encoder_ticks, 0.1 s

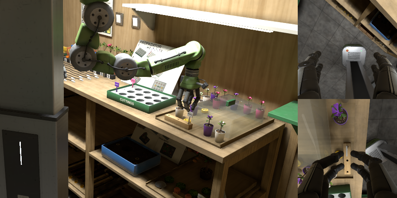R joints 66 -19 84 45 125 141 -85, 247 -576 950, 0 0 -100, -81 59 0, 16, tips 18 -16 146, 18 16 146, -18 16 146, -18 -16 146. L joints -13 -52 94 76 106 163 -151, 366 131 987, 0 0 -100, 0 -100 0, 126, tips 18 74 147, 18 -74 147, -18 -74 147, -18 74 147. Torso joints 747. Base. Camera -1182 -587 1473, 94 12 -33, 16 -98 8
2802,1833,2999,2555,3474,3652,1081,16,18,-16,146,18,16,146,-18,16,146,-18,-16,146,1900,1456,3112,2918,3257,3907,334,126,18,74,147,18,-74,147,-18,-74,147,-18,74,147,747,0,0,2048

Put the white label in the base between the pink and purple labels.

2805,1843,2982,2554,3487,3644,1086,16,18,-16,146,18,16,147,-18,16,146,-18,-16,146,1900,1456,3112,2918,3257,3907,333,126,18,74,147,18,-74,147,-18,-74,147,-18,74,147,747,0,0,2048
